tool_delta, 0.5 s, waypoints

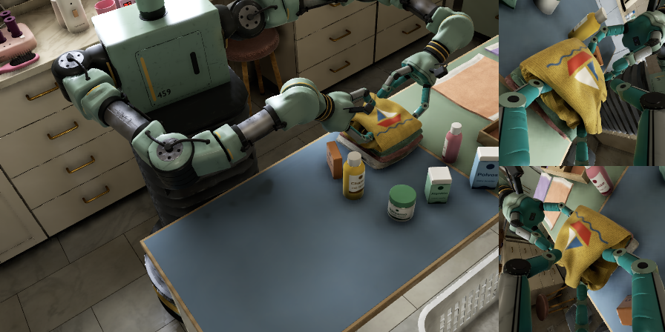R 175 771 912, 63 64 43, -52 77 -38, 72, tips 0 -43 147, 38 22 147, -40 23 147. L 258 787 978, -72 53 -45, -46 -85 -26, 95, tips 0 56 147, 48 -27 147, -48 -28 147. Base. Camera 1704, -9 70 71, 99 12 0

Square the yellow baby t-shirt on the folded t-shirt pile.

R504517514500503502475t500513498i486492497m514492498 L501498502500501501499t500500500i498497500m501496500 B500500500
